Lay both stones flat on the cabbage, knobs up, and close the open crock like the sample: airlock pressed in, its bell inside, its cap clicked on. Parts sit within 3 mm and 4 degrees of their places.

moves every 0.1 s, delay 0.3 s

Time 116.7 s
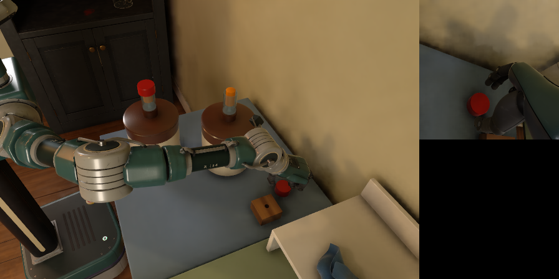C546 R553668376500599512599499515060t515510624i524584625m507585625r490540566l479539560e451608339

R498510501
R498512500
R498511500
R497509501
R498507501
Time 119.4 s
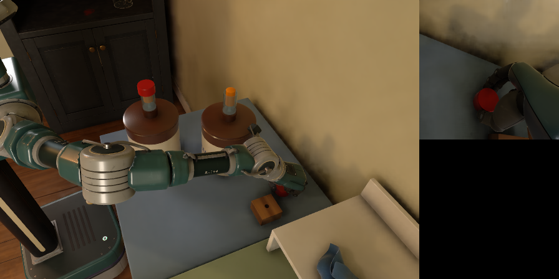C546 R552676377500599512599499515036t515522624i524573625m506573625r490540558l479540553e452611340

Rt502521495i498489498m500490497
Rt502523494i498488497m500489497r499501499
Rt502525493i498487497m500488496r499501499
Ri499487497
R498498500r500501500
R498495501
R498492501
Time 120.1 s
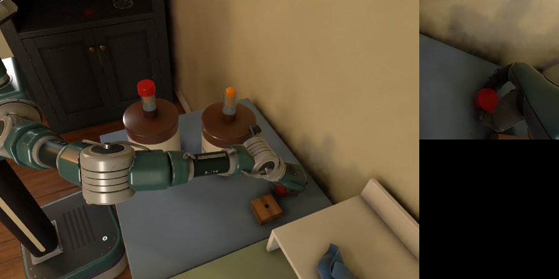C546 R552676377500599512599499515036t515521624i523573625m506573625r490542556l478542551e452611340

R498490501
R498491500
R499492500
R499492500
R498491500
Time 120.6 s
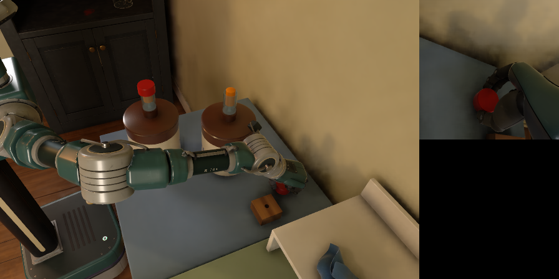C546 R552673377500599512599498515036t515521624i524572625m506573625r490543556l478542551e451610340

R498493500
R498496500
hold
hold
R499492501
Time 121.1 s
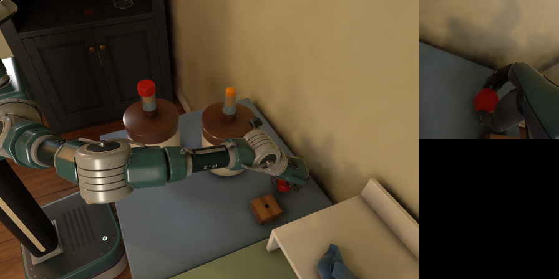C546 R552669376500599512599498515036t515521624i524572625m506573625r490543556l478542551e451609339

R499484501
R498473501
R497467501
R498462502
R498462502
R497463502
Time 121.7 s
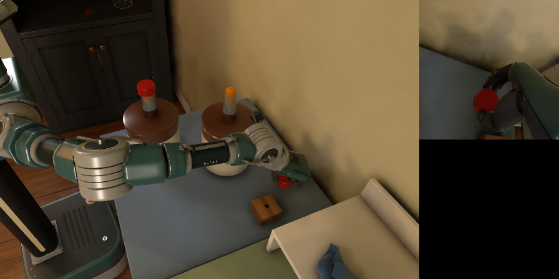C546 R552663377499599512599499515036t515521624i524572625m506573625r490543556l478542551e450607340

R496464502
R495465504
R493466505500499500500e497486507
R490466506
R487465507500499500500
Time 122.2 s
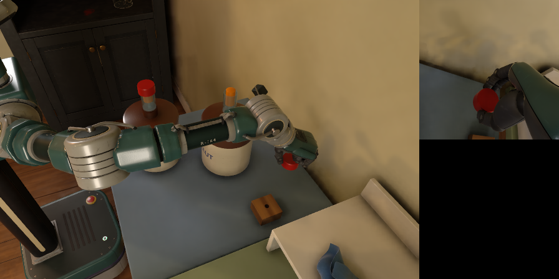C546 R552644377500599512599498515036t515521624i524572625m506573625r490543556l478542551e449601342

R485466509500498500500
R485467511500498500500
R484470513500498500500
R482472515500498500500
R479475516500497500500
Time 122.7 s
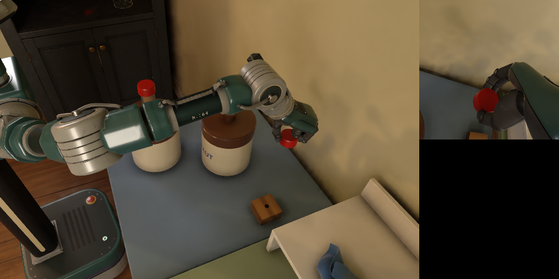C546 R547626381500599513599498517036t515521624i524572625m506573625r490543556l478542551e446593344

R477477517
R476481517500498500500
R474484518500497500500
R472487518500497501500
R471489519500497501500
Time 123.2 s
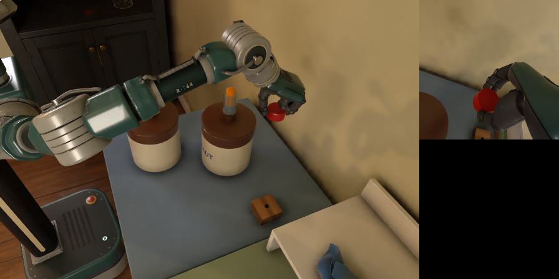C546 R537612388499599513598498521036t515521624i524572625m506573625r490543556l478542551e441586344

R470492520500497500500
R471495521500497500500
R475499519500497500500
R480503518500497500500i498487497m500489497
R485505514
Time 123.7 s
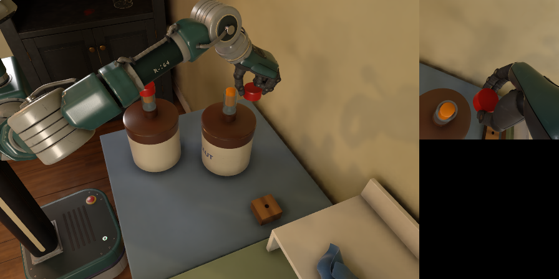C546 R523606398498599512597498526036t515522624i524572625m506573625r490543556l478542551e435582341

R489504510500499500500
R493501505
hold
hold
hold
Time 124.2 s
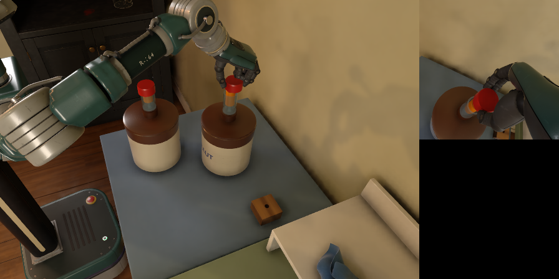C546 R514607406498599512596498529036t515522624i524572625m506573625r490543556l478542551e432581339

R498501502
R497503503
R497505502
R498506501
R498507501
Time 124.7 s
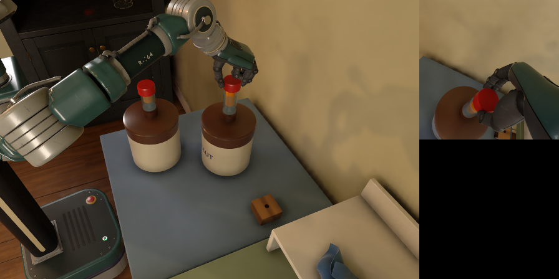C546 R513608407498599512595498530036t515522624i524572625m506573625r490543556l478542551e432581339

R498507501
R499504500
hold
hold
R498499501
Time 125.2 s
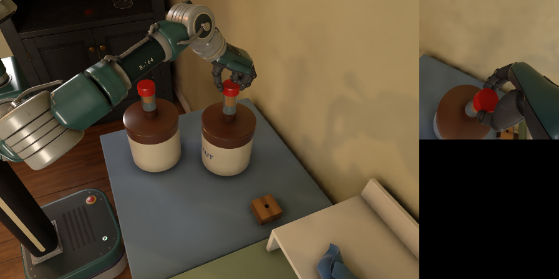C546 R513611408498599512596498530036t515522624i524572625m506573625r490543556l478542551e432582338

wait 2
R498499501
R497500501
R497501501
R498502500
R499503500
R499503500
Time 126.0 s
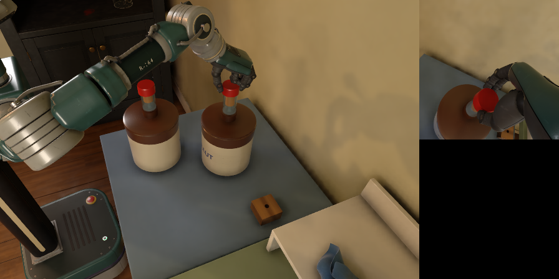C546 R513612408498599512595498530036t515522624i524572625m506573625r490543556l478542551e432582338

R499504500
R499505500
R498503500
R498503500
R498505501
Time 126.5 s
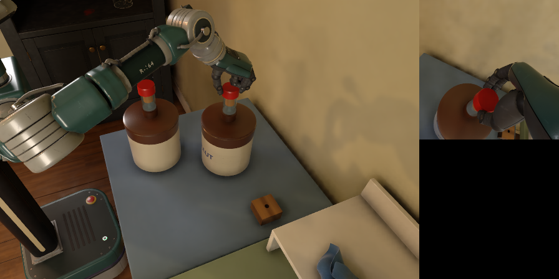C546 R513614408498599512595498530036t514522624i524572625m506573625r490543556l478542551e432583337

R498506501
hold
hold
hold
R498506500
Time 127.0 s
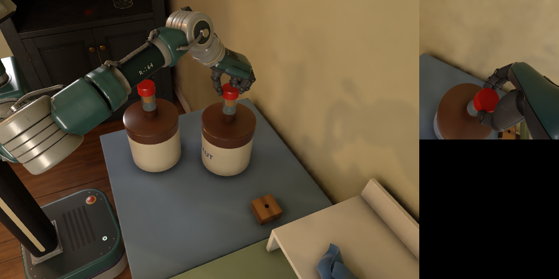C546 R513614408499599512596497530036t514522624i524573625m506573625r490543556l478542551e432583337

R499507501
R498507501
R498508501
R498509501t504524494i498485497
R498509502
hold
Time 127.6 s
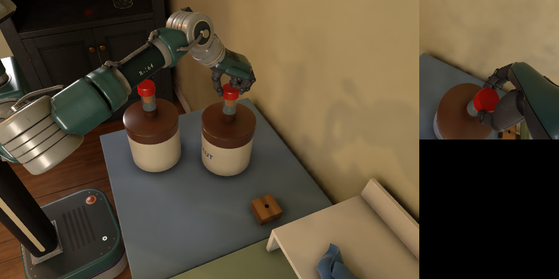C546 R513614408499599512596497529036t514522624i524573625m506573625r490543556l478542551e432583337

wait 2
R498507501
R498504501t504525493m500488496
R498502501
R498500501
R498498501
R498496501
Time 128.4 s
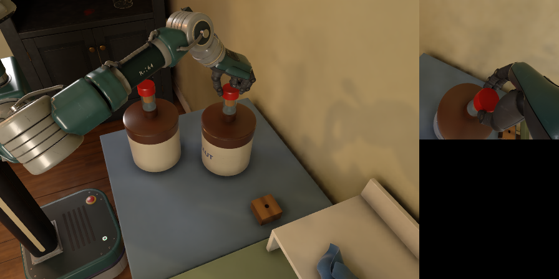C546 R513614408499599512596498529036t514522624i523573625m506573625r490543556l478542551e432583337

R498495501
R497494501
R497494501t503524493i498486496m500489497
hold
Rt503523494i498487497m500490498
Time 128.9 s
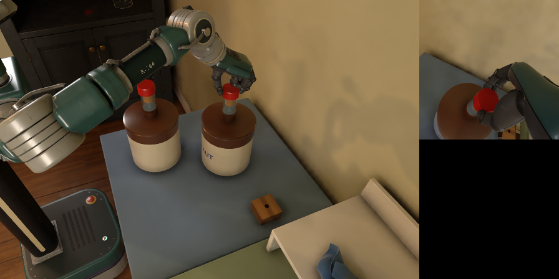C546 R513614408498599512595499530036t514522624i523573626m506573625r490543556l478542551e432583337

hold
hold
R499497501
R500498500t502521495i499488497
R500499500m500491497
